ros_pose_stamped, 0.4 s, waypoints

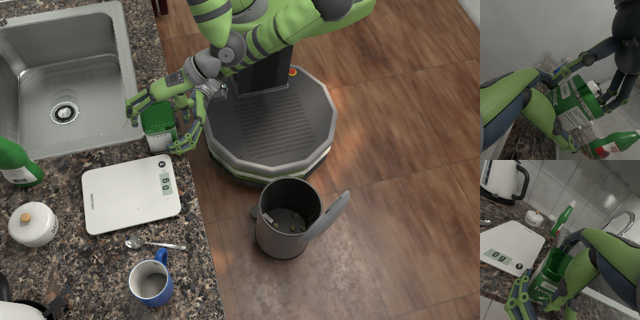R 456 -471 1004, 0 -31 -95, -1 -95 31, 109, tips 15 -21 143, 23 103 143, 6 103 143. L 449 -482 953, 31 -95 0, -95 -31 0, 108, tips 15 21 143, 23 -102 144, 6 -103 144. Camera 1052 -443 1837, -46 13 -88, 26 97 1
right_pose: {position: {x: 0.4563, y: -0.4709, z: 1.0038}, orientation: {x: 0.988, y: -0.003, z: -0.001, w: 0.157}}
right_gripper: {position: 0.1088}
right_thumb: {thumb_x: 0.0149, thumb_y: -0.0209, thumb_z: 0.1429}
right_index: {index_x: 0.0230, index_y: 0.1029, index_z: 0.1434}
right_middle: {middle_x: 0.0060, middle_y: 0.1029, middle_z: 0.1434}
left_pose: {position: {x: 0.4492, y: -0.4819, z: 0.9533}, orientation: {x: 0.575, y: -0.414, z: 0.572, w: 0.414}}
left_gripper: {position: 0.1085}
left_thumb: {thumb_x: 0.0153, thumb_y: 0.0210, thumb_z: 0.1429}
left_index: {index_x: 0.0231, index_y: -0.1023, index_z: 0.1435}
left_middle: {middle_x: 0.0061, middle_y: -0.1027, middle_z: 0.1438}

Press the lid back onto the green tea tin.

right_pose: {position: {x: 0.4563, y: -0.4708, z: 1.0098}, orientation: {x: 0.988, y: -0.003, z: -0.002, w: 0.155}}
right_gripper: {position: 0.1093}
right_thumb: {thumb_x: 0.0154, thumb_y: -0.0210, thumb_z: 0.1423}
right_index: {index_x: 0.0230, index_y: 0.1027, index_z: 0.1434}
right_middle: {middle_x: 0.0060, middle_y: 0.1029, middle_z: 0.1437}
left_pose: {position: {x: 0.4491, y: -0.4821, z: 0.9529}, orientation: {x: 0.575, y: -0.414, z: 0.572, w: 0.414}}
left_gripper: {position: 0.1090}
left_thumb: {thumb_x: 0.0151, thumb_y: 0.0214, thumb_z: 0.1426}
left_index: {index_x: 0.0233, index_y: -0.1031, index_z: 0.1435}
left_middle: {middle_x: 0.0060, middle_y: -0.1031, middle_z: 0.1439}
